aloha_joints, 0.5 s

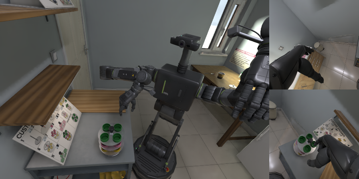R joints 96 40 -73 129 69 -115 102, 393 -155 272, 0 0 -100, 92 -40 0, 40, tips 15 9 125, 15 84 126, 6 44 74, -10 40 66, -22 39 60. L joints 131 40 -67 80 88 -115 40, 421 245 579, 0 0 -100, -100 0 0, 96, tips 15 12 123, 21 -106 124, 4 -106 125, -13 -107 122, -28 -104 102. Torso joints 325. Base. Camera 823 132 783, -72 -42 -56, -55 83 9
[2.286, 0.701, -1.168, 1.398, 1.528, -2.003, 0.691, 1.00, 0.015, 0.012, 0.123, 0.021, -0.106, 0.124, 0.004, -0.106, 0.125, -0.013, -0.107, 0.122, -0.028, -0.104, 0.102, 1.677, 0.705, -1.273, 2.253, 1.197, -2.008, 1.779, 0.41, 0.015, 0.009, 0.125, 0.015, 0.084, 0.126, 0.006, 0.044, 0.074, -0.010, 0.040, 0.066, -0.022, 0.039, 0.060, 0.325, 0.000, 0.000, 0.000]

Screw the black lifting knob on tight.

done
